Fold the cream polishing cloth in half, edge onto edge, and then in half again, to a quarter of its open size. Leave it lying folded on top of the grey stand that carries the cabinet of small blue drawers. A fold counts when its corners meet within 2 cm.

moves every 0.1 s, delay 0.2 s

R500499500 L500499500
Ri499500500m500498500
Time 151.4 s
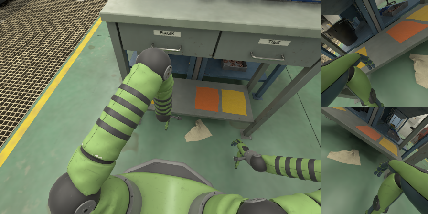C555 R618746328500600500514500599118t515472641i523610644m506610644e663617265 L515728380500600500486500401118t515527641i523390644m506390644e498580338

Ri497500500m499475497
Ri495500500m498442479
Ri494500500m500432451
Ri495500500m502453449
Rm502481462
hold
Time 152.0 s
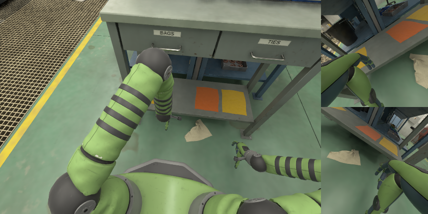C555 R618746328500600500514500599085t515472641i516610644m506536593e663617265 L515728381500600500486500401118t515527641i523390644m506390644e498580338

Rm500499492
hold
Li499500500m500502500
Li497500500m499521499
Li495500500m498554481
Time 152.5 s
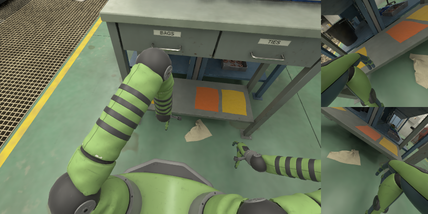C555 R618746328500600500514500599085t515472641i515610644m506534581e663617265 L515728381500600500486500401118t515528641i523390644m506390644e498580338

Li494500500m500567457
Li495500500m502551442
hold
hold
Lm500501494
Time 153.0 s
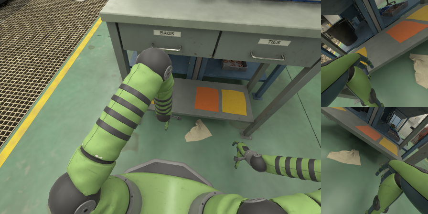C555 R618746328500600500514500599085t515472641i515610644m506534581e663617265 L515728381500600500486500401085t515528641i515390644m506466587e498580338

Rt500501500i500499500 Lt500499501i500501500
R497502506500497499500t500506502i500494500 L505504497501505500500t500494502i500506500
R494508515500493497500t500511502i500488500 L514512493501512501500t500488502i500512500
R490513525500489496500t500511504i500488500 L522520489501519502500t500488504i500512500
R489517530500487495500t500512501i500488500 L527524487502523503500t500486501i500512500
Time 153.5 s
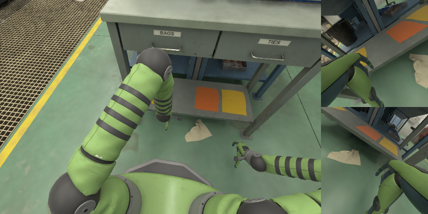C555 R617747330500600500512500599075t515478643i515604644m506534581e663617267 L516729380499600501482500402076t515523642i515396644m506467581e499581338

R488517532500485495500t500510500i500488500 L529525486502524503500t500485501i500512500
R488517532501485495500t500506498i500488500 L529525486502525503500t500489499i500512500
R488517532501485495500t500504499i500488500e487515533 L529525487502525503500i500512500
R487518532501485495500t500505501i500488500e486515533 L529526487502525503500t500499500i500512500
R487518533500485495500t500507499i500488500e485516532 L530528489502525502500t500498498i500512500
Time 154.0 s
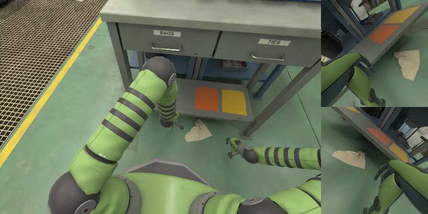C555 R613755343507600501491500600054t515489646i515582644m506534581e658622281 L528740375495600504449501414049t515506648i515418644m506467581e503590339

R486518532500485495500t500508499i500489500e484515532 L530529490502525502500t500495498i500512500
R486518531500486495500t500506500i500495500e482514533 L530530493502525502500t500495500i500505500
R486519531500486495500t500509501i500497500e481515532 L530531494502525503500t500491501i500504500
R485519531500485495500t500512502e479514533 L531531495502525503500t500488502
R485519532501485495500t500504501 L531531495502525503500t500488501
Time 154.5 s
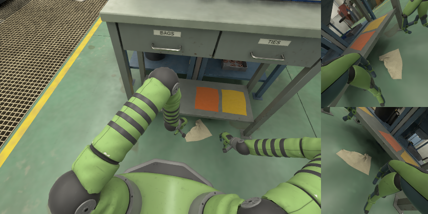C555 R608762354513599503474501596037t515501645i515571644m506534581e652628293 L538750372493599508426500433037t515499645i515430644m506466581e506602340

R485518531501485495500t499502500i500496499m500499498 L530531495502525502500t499498500i500504499m500500499
R486518531501486495500t499502500i500499500m500499500 L529531496502524502500t499499500i500504499m500500497
R486518530500487496500t499504500 L527531497501523502500t499496500i500499500m500501501
R487518529500487496500t500505500i500502500 L525531497501521502500t499495501i500501500m500501500
R487518528500488496500t500505500i500501500 L522530498501519502500m501501497
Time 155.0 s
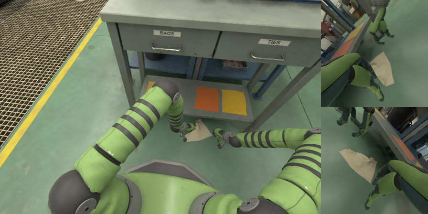C555 R602770367518598507454503589029t516507646i515569644m506534581e643633305 L551764371492599513407498463026t516490646i515433643m506465580e507616341

R488517527500489496500t499502501i500499500 L520529498501517502500t499499500i500499500m500501501
R488516527501491497500t499502500i500496499m501499497 L518528499502516502500t499497500i500501500m500501499
R489516526500492497500t499502500i500499500m500499500 L516527499501515501500t499498500i500497501m500501501
R491513521500493498500t499504500i500499499m500499498 L512522499501512501500t499498500m500501501
Rt499502500i500503501m500499501
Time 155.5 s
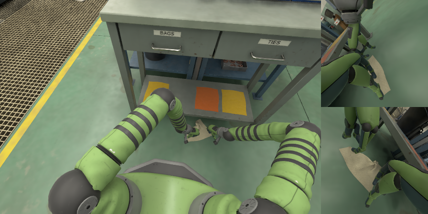C555 R599776377521597509443505582025t516510646i515567643m506534580e634639313 L558775370492598516402495483024t516488647i515434643m506465580e504630343

hold
hold
hold
hold
L500499500
hold
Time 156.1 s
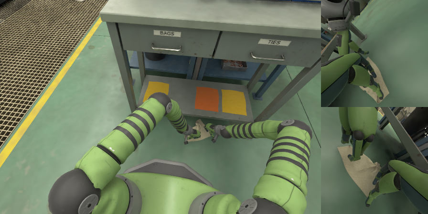C555 R597779380522597510440505580026t516511646i515570644m506534580e631642315 L560778370493598517401495490025t516489647i515431644m506465580e502635343

hold
R500498500 L500498500
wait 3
R500499501 L500500500
R499502506 L501503501
R498505511 L502507501
R497508514 L503510501500499500500
R497509515 L503511501
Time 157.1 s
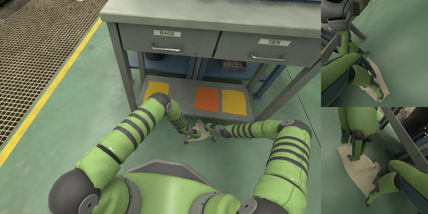C555 R597779381522597510440505580026t516511646i515570644m506534580e630642316 L560779371493598517401495490025t516489647i515431644m506465580e501636343

R497510513 L503511501
R497510510 L502510501
R498509507 L501510500
R499508504 L501509500
R500506502
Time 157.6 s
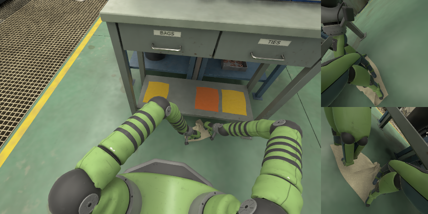C555 R596783386522597510440506580026t516511646i515570644m506534580e626647318 L561783371493598516401494489025t516489647i515431644m506465580e501642342

L500503500500499500500
L499503500500499500500
R501503499i499503501
Rt498502500i499504501 Lt498497500i499497501
hold
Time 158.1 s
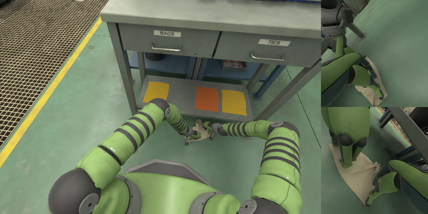C555 R595784387522597510440505580025t516511646i515567643m506534580e626648318 L562784371493598516401495488025t515489646i515433643m506465580e501643342

Rt499503500i500501501 Li499500501
Rt499505500i500498501 L499502500t500495500i500503500
L500502500
Rt499505500i500497501 L501502500t500495500i500504500
R502503499500501499500t499505500i500497501 L502502500t499495500
Rt499505500i500496500 L503502500t499495500i500503500
R502503498t499505500i500496500 L503502500t499495500i500504500
Rt499505500i500496500 L504502500
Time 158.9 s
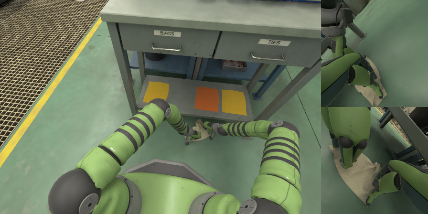C555 R595784387522597511440505580021t516514646i515565644m506535580e626648318 L562784371493598516401495488020t515486646i515437643m506465580e501644342

Rt499505500i500496500 L504502500t499500500i500503501
Rt499505500i500495500 L504502500i500503501
Rt499505500 L504502500i500503501
Rt499505500i500495500 L503502500t500499500i500503501
Rt499505500i500494500 L503502499t500499500i500503501
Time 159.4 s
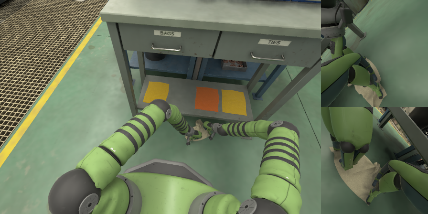C555 R595784387522597511440505580017t516517647i515563644m506535580e626648318 L564784372493598517401495488018t515488646i516444643m506465580e502645341

Rt499505500 L503502499i499503501
Rt499505500i500494500 L503502499t499500500i499504500
Rt499505500i500493499 Li499504500
R502503497t499505500i501493499 Li500504500
Rt499505500i501492499 L500502499t500499500i500504500
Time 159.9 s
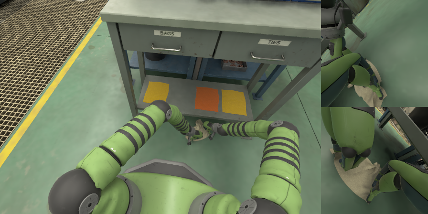C555 R595784388522597511440505580012t516520647i514560645m506535580e626648318 L566784372493598517401495488017t515490646i515451643m506466580e502645341

Rt499505500 Li500504500
Rt499505500i500494500 Li500505500
Rt499505500i500494500 Lt499500500i500505500
Ri500494500 Li500505500
Rt499505500i500493499 Lt500487501i502511494m501501499
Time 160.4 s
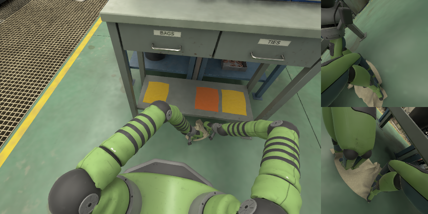C555 R595784387522597511440505580007t516522647i515554644m506535580e626648318 L566784372493598517401495488015t516490646i515455644m506466580e502645341

Rt499505500i500493499 Lt500472501i504522487m501500496
R501503498498500498500i500493499 Lt501460499i506528481
R500503499497499496500t499505500i500494500 L500501499t501462499i504521486m500500496
R500502500497499495500i501495500 Li504521486m500500496
Rt500505500 Lt501463498
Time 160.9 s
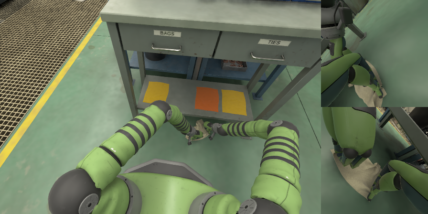C555 R595784387523597510440506580000t515524647i515545644m506535580e624647320 L566784372492598516401494488004t516485647i517467639m506465579e502645341

L500502499t502463498m501500496
Li505523485m501500496
Rt499505499
Lm500500496
Lt502463497m500500496
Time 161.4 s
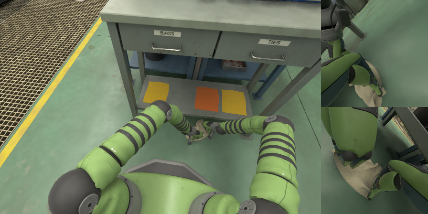C555 R595784387526596508440510580000t516527646i515543645m506535581e621645323 L566784372492598516401494488002t514482647i517466640m506463575e503645341

Rt499509500i501490495m500499500
Rt501523498i504478488m500499496 Li505524484m500500496
Rt502536495i507468479m500500496
Rt502538494i507467478m500500496 Lt503463497
Rt502538494m501500496 Lm501500496
Ri507467478
Rt502538494m500500496 Lt503463497
R500501498 L500501499m500500496
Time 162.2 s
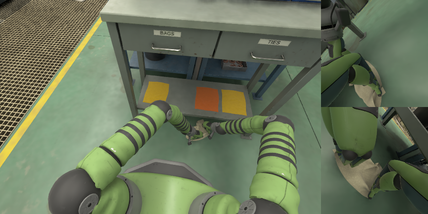C555 R596784387527596508440510580000t515528646i515542644m506536578e621645323 L566784372492598516401494488002t514481647i517465641m506463573e503645341

R500498495500501501500 L500497497
R500493492500502502500m501500496 L499491495
R500488488501503504500 L498485493t503463497
R500482485501505505500i507466478 L497479492501501499500t503471499i505521487m501500496
R498478480502506507500t502531496i506471483e531490477 L495474490501502499500t502479500i503515492
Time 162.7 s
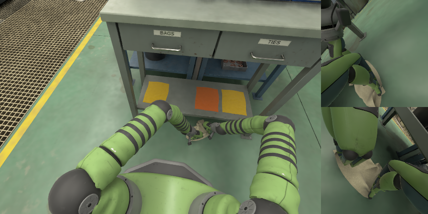C555 R595783385525596507441509580000t515529646i515543644m506536576e623644322 L565783370493598516401495488001t514479647i516465641m506462572e504642341

R497474477502508509500t501523498i504477488 L493471487502503499500t502485500i502510494
R497471472503510511500t501517499i503482491 L491467485502504499500
R497470472503511512500 L490466484502505499500
R498477478502509509500t501519499i503480490 L492474488
Rt501523498i503477487m500500496 L495484493t502486500
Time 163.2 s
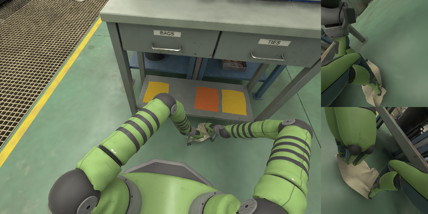C555 R594774376515599508450501586000t516528646i517543645m506536576e636639311 L563772366495598519400496492002t514479647i516463642m506462571e508628340

Rt501527497i504474484
Rt501523498i504477487
Rt501517499i503482491 L500499499
R500499500m501500496
hold
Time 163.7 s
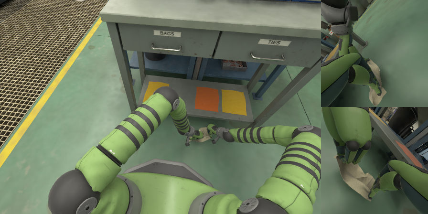C555 R593770373510599508454498589000t515528646i515542645m506536576e640638307 L562768364495598519400496494002t514479647i516463642m506462571e508623341

Rt500519499i500481489m501500496
hold
Rt501517499i500482490
Rt501517499
hold
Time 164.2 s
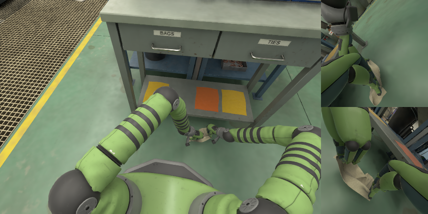C555 R593770373510599508454498589000t514529646i517543645m506536574e640638307 L562768364495598519400496494002t514479647i516463642m506462571e508623341

hold
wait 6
Rm500500496
hold
hold
hold
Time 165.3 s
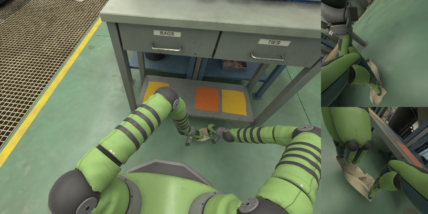C555 R593770373510599508454498589000t515529646i515543645m506536573e640638307 L562768364495598519400496494002t514479647i516463642m506462571e508623341

hold
Rm501500496
hold
hold
hold
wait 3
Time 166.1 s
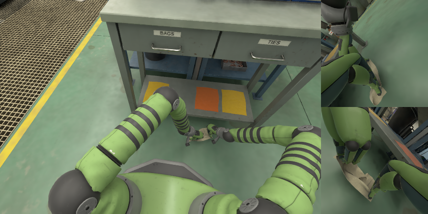C555 R593770373510599508454498589000t515529646i515542645m506536573e640638307 L562768364495598519400496494002t514479647i516463642m506462571e508623341

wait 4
R500496500 L499496500
R500492500e502496497 L499492500e502493499
R500487500e502491497 L500487500e502488499
R500482499e501485497 L500482500e501483499
R500477499e500479499 L500477500e500479500
R500472500e500474500 L499472500e499474500
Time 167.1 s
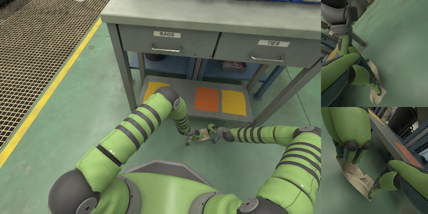C555 R593768373510599508454498589000t515529646i515542645m506536573e641637307 L562765364495598519400496494002t514479647i516463642m506462571e509621340

R500468500e500469501 L500468500e500469500
R500464500e501466501 L500465500e500466500
R500467500e500469501 L500467500e500469500
R500468500e500470500 L500468500e499470501
R499469500e499471500 L499469499e499471501
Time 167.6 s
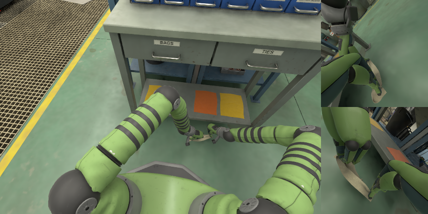C555 R591763377510599508454498589000t515529646i515542645m506536573e638631310 L560760368495598519400496494002t514479647i516463642m506462571e506615344

R499469500e499470500 L500469499e499471501
R500467500e500468500 L500467500e499469500
R500467499e500468500 L500467500e500469500
R500466499e500468500 L500467500e500469500
R500467499e500468500 L499467500e499469500
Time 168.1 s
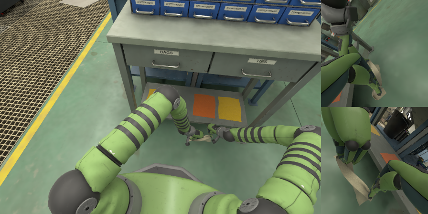C555 R591763372510599508454498589000t515529646i515542645m506536573e638631306 L559760363495598519400496494002t514479647i516463642m506462571e506615340

R500467500e500468500 L499467500e499469501
R500468500e500470500 L499468500e499470501
R500470500e500471500 L500470500e499472500
R499471500e499472500 L500471499e500473500
R499470500e499471501 L500470499e500472500
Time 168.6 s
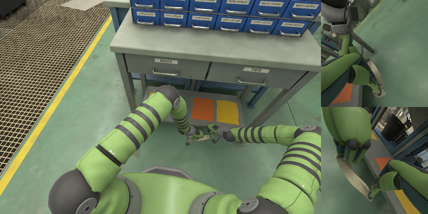C556 R589765372510599508454498589000t515529646i515542645m506536573e637633305 L558762363495598519400496494002t514479647i516463642m506462571e504617340

R500470500e499471500 L500470499e500472500
R500468500e500470500 L500469500e499471501
R500470500e500471500 L500470500e499472501
R499471500e500473500 L499471500e499473501
R499472500e500474500 L499472500e499474500
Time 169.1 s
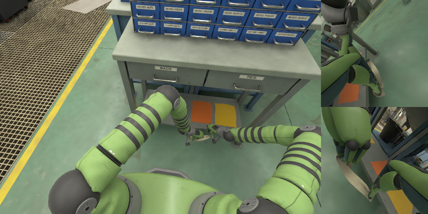C555 R591767373510599508454498589000t515529646i515542645m506536573e638635306 L559764364495598519400496494002t514479647i516463642m506462571e506619340

R499473500e500474500 L499473499e500475500
R500473500e500475500 L500473499e500475500
R500474499m500500496e500475500 L500474499e499476500
R500473499e500475500 L500473500e499476501
R500474499e499475500 L500474500e499476501
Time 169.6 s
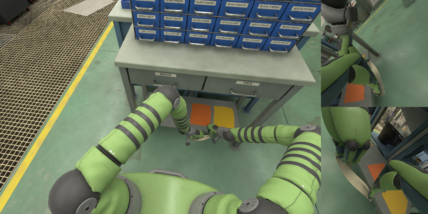C555 R587764376511599508456498590000t515529646i515542645m506536572e634634308 L556762367496598520400496496002t514479647i516463642m506462571e502618344

R500472500e499473500 L499472500e499474500
R500470500e499471500 L499470499e500472500
R499468500m501500496e500470500 L499468500e500470500
R499469500e500471500 L500469500e499471500
R499470499e500472500 L500471500e499473501
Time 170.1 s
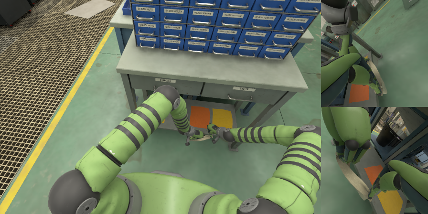C554 R585759378511599508455498589000t515529646i515542645m507537571e632629310 L554757369496598519400496495002t514479647i516463642m506462571e500613346

R500473500e499474500 L500473499e499475501
R499476500e499477500 L499476499e499478500
R499481500e499483500 L499481499e499483500
R499486499e499488499 L499486500e499488500
Re499493501 Le498494499
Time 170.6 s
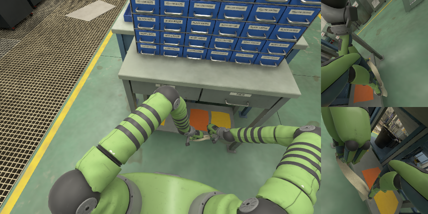C555 R590770375510599508455498589000t515529646i515542645m507537571e636639308 L558768366495598519400496495002t514479647i516463642m506462571e505623343

hold
hold
hold
hold
Rt501519499i504481490
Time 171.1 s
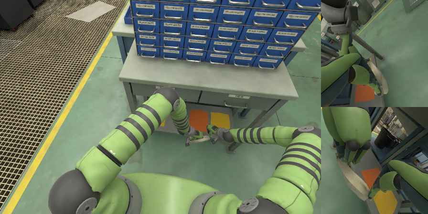C555 R588770374510599508454498589000t515529646i515542645m507537571e635638308 L557767365495598519400496494002t514479647i516463642m506462571e503623342

Rt501517499i504482491
hold
hold
hold
hold
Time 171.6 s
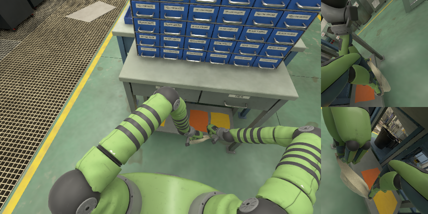C555 R593765371510599508455498589000t515529646i515542645m507536571e639633304 L561762362496598519400496495002t514479647i516463642m506462571e508617339

hold
Rm500500496
hold
hold
hold
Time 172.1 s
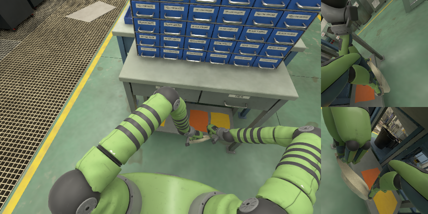C555 R593765371510599508455498589000t516529646i515542645m506537570e639633304 L561762362495598519400496495002t514479647i516463642m506462571e508617339

hold
hold
hold
hold
hold
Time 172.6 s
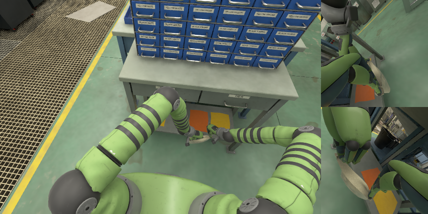C555 R593765371511599508455498589000t516529646i515542645m506537570e639633304 L561762362496598519400496495002t514479647i516463642m506462571e508617339

hold
hold
hold
hold
hold
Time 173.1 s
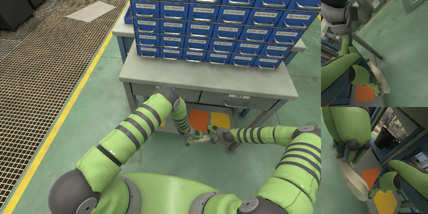C555 R588770374510599508454498589000t516529646i515542645m506537570e635638308 L557767365495598519400496494002t514479647i516463642m506462571e503622342

hold
hold
hold
hold
hold
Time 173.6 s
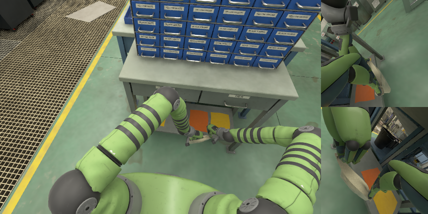C555 R593764371510599508455498589000t516529646i515542645m506537570e639633304 L561762362496598519400496495002t514479647i516463642m506462571e508617339

hold
hold
hold
hold
hold
